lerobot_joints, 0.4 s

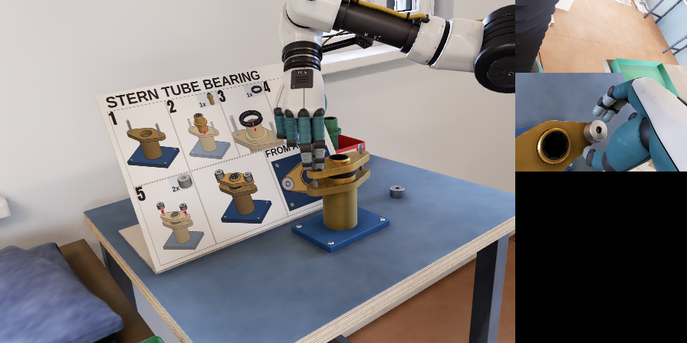R joints 19 37 93 77 -108 -77, 412 -338 148, 0 0 -100, -5 100 0, 40, tips 15 19 124, 24 74 125, 7 75 125, -10 40 66, -21 39 59. Torso joints 457. Base. Camera 340 350 383, 22 -91 -34, -98 -20 -9
{"j1.pos": 19.4, "j2.pos": 37.4, "j3.pos": 92.9, "j4.pos": 77.2, "j5.pos": -107.8, "j6.pos": -77.4, "grip.pos": 42, "thumb_x.pos": 14.9, "thumb_y.pos": 19.3, "thumb_z.pos": 124.2, "index_x.pos": 24.0, "index_y.pos": 74.2, "index_z.pos": 125.2, "middle_x.pos": 6.5, "middle_y.pos": 74.6, "middle_z.pos": 124.7, "ring_x.pos": -9.9, "ring_y.pos": 40.2, "ring_z.pos": 65.6, "little_x.pos": -21.2, "little_y.pos": 38.7, "little_z.pos": 59.2, "t1.pos": 457.0, "forward.pos": 0.0, "left.pos": 0.0, "turn_left.pos": 0.0}

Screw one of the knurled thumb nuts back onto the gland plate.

{"j1.pos": 20.2, "j2.pos": 36.7, "j3.pos": 92.1, "j4.pos": 76.8, "j5.pos": -109.6, "j6.pos": -79.4, "grip.pos": 42, "thumb_x.pos": 14.6, "thumb_y.pos": 18.5, "thumb_z.pos": 124.5, "index_x.pos": 24.0, "index_y.pos": 74.3, "index_z.pos": 125.2, "middle_x.pos": 6.5, "middle_y.pos": 74.7, "middle_z.pos": 124.6, "ring_x.pos": -9.9, "ring_y.pos": 40.2, "ring_z.pos": 65.8, "little_x.pos": -20.9, "little_y.pos": 38.7, "little_z.pos": 59.2, "t1.pos": 457.0, "forward.pos": 0.0, "left.pos": 0.0, "turn_left.pos": 0.0}
